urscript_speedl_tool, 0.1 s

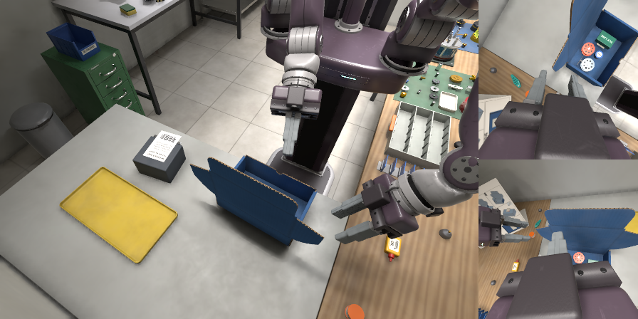R 100 401 323, -16 53 -83, -97 9 25, 0. L 205 482 198, -56 82 -3, 12 12 99, 45. Base. Camera 710, 0 80 60, 100 0 0

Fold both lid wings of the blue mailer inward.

speedl(in_tool([0.100, 0.066, 0.083, -0.17, 0.08, -0.12]), a=5) # right
rq_move(255) # right
speedl(in_tool([0.020, -0.032, 0.031, -0.60, -0.01, 0.34]), a=5) # left
rq_move(132) # left
set_base([0.000, 0.000, 0.00])
